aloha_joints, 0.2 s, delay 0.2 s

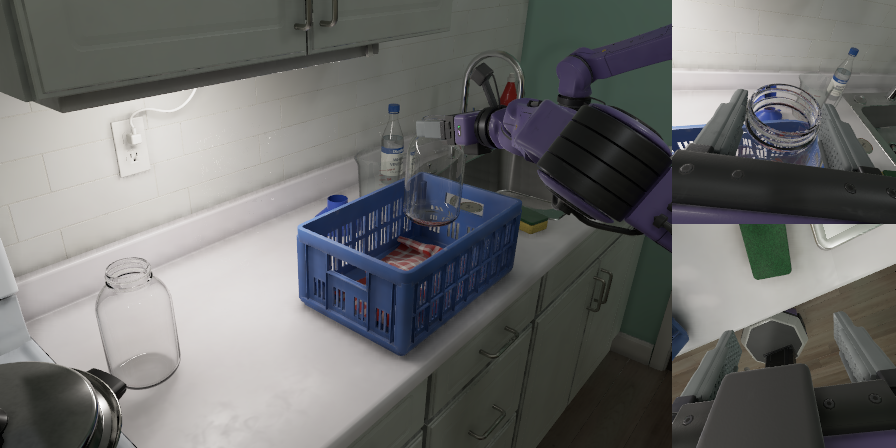R joints 147 14 1 81 145 78 171, 564 -334 187, 0 0 -100, -24 -97 0, 94. L joints 132 35 59 107 24 48 82, 654 63 338, 93 -28 -22, -29 -96 0, 68. Torso joints 785. Camera 113 924 620, 61 -66 -43, -73 -68 0
[2.303, 0.614, 1.021, 1.871, 0.413, 0.831, 1.433, 0.73, 2.570, 0.250, 0.011, 1.421, 2.523, 1.353, 2.977, 1.00, 0.785]

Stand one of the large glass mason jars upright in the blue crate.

[2.111, 0.612, 0.977, 1.928, 0.044, 0.919, 1.636, 0.62, 2.575, 0.251, 0.010, 1.425, 2.522, 1.354, 2.976, 1.00, 0.784]
